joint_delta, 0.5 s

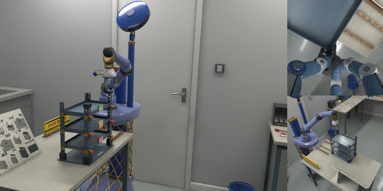R joints -61 58 -98 59 66 112 172, 526 237 368, 0 3 -100, -100 -4 0, 2, tips 0 -13 145, 4 5 144, -5 5 145. Torso joints 589. Base. Camera 2270 1067 738, -93 -32 -20, -33 94 3

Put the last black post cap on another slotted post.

R456473520564469433479531t500528481i471480471m530480469 T498
